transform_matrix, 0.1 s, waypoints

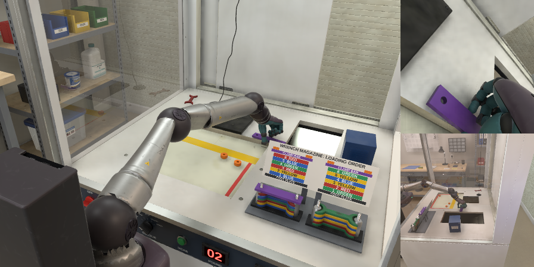R 846 -118 -4, 1 -21 -98, 99 -14 4, 16, tips 17 24 106, 17 68 107, 6 44 74, -10 40 66, -21 39 59. Base. Camera -337 -417 693, 78 40 -49, 46 -89 1
matrix: 0.141 0.990 0.006 0.846 0.968 -0.137 -0.211 -0.118 -0.208 0.036 -0.977 -0.004; gripper: 0.016; thumb: 0.017 0.024 0.106; index: 0.017 0.068 0.107; middle: 0.006 0.044 0.074; ring: -0.010 0.040 0.066; little: -0.021 0.039 0.059
base: 0.000 0.000 0.000

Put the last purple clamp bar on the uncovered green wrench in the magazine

matrix: 0.131 0.991 0.003 0.845 0.969 -0.127 -0.213 -0.118 -0.211 0.031 -0.977 -0.003; gripper: 0.015; thumb: 0.017 0.025 0.106; index: 0.017 0.065 0.107; middle: 0.006 0.044 0.073; little: -0.021 0.040 0.059
